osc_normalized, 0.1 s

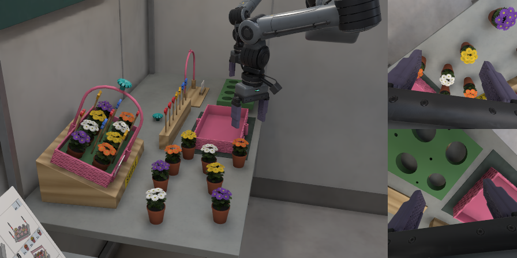R 351 -270 176, 0 1 -100, -73 68 1, 94. L 239 460 283, 0 0 -100, 71 71 0, 94. Base. Camera 161 1687 834, 18 -88 -43, -98 -21 3

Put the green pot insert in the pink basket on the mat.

[0.002, -0.146, -0.044, 0.000, 0.000, 0.000, -1.00, 0.000, 0.000, 0.000, 0.000, 0.000, 0.000, -1.00, 0.000, 0.000, 0.000]
